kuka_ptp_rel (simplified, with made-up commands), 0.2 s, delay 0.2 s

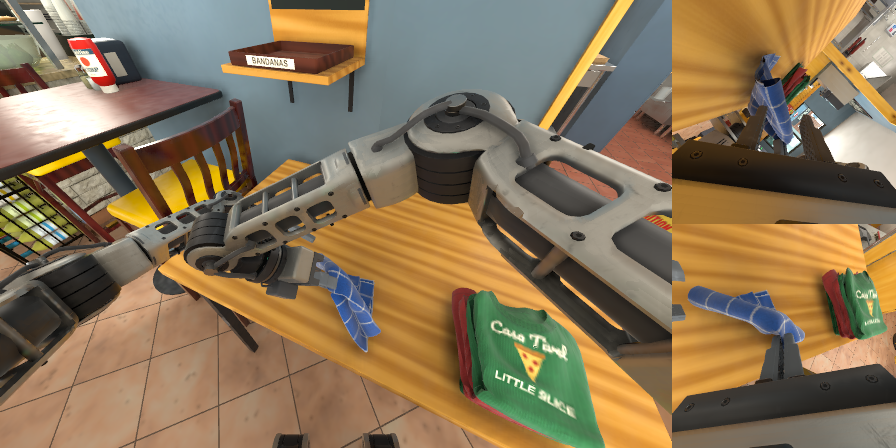R joints 95 -18 -113 84 -85 109 -64, 339 14 151, 16 -65 -74, -34 -74 58, 3. L joints 53 31 -66 59 -46 83 19, 455 72 110, -35 -88 -31, 37 -43 82, 44. Torso joints 446. Base. Head 0 45. Camera 121 0 521, 71 0 -71, 0 -100 0

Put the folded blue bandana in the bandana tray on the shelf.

R: GRIP(5.8)
L: PTP_REL {A1 -1.63, A2 1.86, A3 0.00, A4 2.34, A5 2.04, A6 -2.13, A7 5.58}
L: GRIP(46.2)
